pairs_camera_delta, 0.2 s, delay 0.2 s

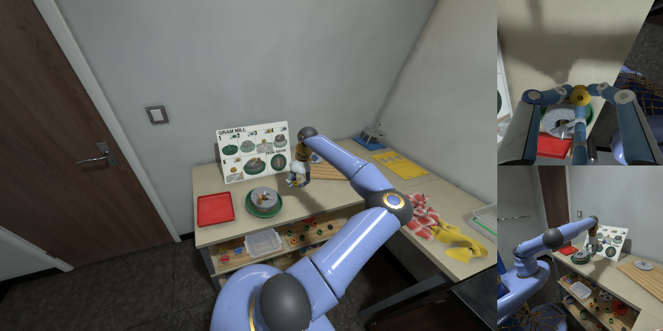R 221 84 785, -1 77 63, 0 63 -77, 25, tips 0 -21 146, 18 10 145, -18 10 145. Base. Camera 682, 0 -77 -64

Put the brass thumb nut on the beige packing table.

position x=+78 y=+8 z=+27 rotation rx=+0.2 ry=+7.4 rz=+5.7 grip=-15 thumb thumb_x=+0 thumb_y=+14 thumb_z=-7 index index_x=-15 index_y=-9 index_z=-8 middle middle_x=+16 middle_y=-10 middle_z=-9 | base forward=+0 left=+0 turn_left=+0.0
